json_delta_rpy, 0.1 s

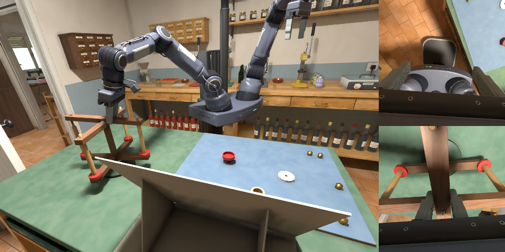R 84 -753 229, -20 -20 -96, 73 -69 -1, 27. L 377 -8 469, 0 0 -100, 0 -100 0, 110. Base. Camera 766 -881 459, -74 53 -42, 61 79 -7

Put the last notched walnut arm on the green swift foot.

{"right": {"position": {"x": 0.7, "y": 0.2, "z": -0.2}, "rotation": {"roll": 0.0, "pitch": -0.1, "yaw": -0.5}, "grip": 0.00}, "left": {"position": {"x": 0.0, "y": -0.6, "z": 0.0}}}
